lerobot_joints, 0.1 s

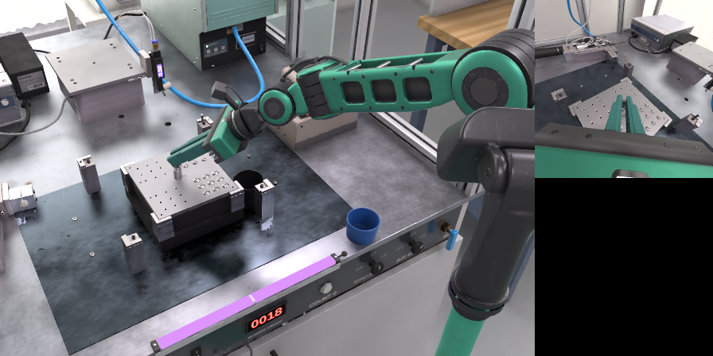R joints -55 38 4 86 -23 8 160, 585 737 142, -1 79 -61, 100 1 0, 9. Camera -258 352 878, 74 17 -66, 23 -97 1
{"j1.pos": -55.3, "j2.pos": 37.9, "j3.pos": 3.6, "j4.pos": 85.8, "j5.pos": -23.5, "j6.pos": 8.4, "j7.pos": 159.9, "grip.pos": 7}

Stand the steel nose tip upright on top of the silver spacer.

{"j1.pos": -55.3, "j2.pos": 37.9, "j3.pos": 3.6, "j4.pos": 85.8, "j5.pos": -23.5, "j6.pos": 8.4, "j7.pos": 159.9, "grip.pos": 28}
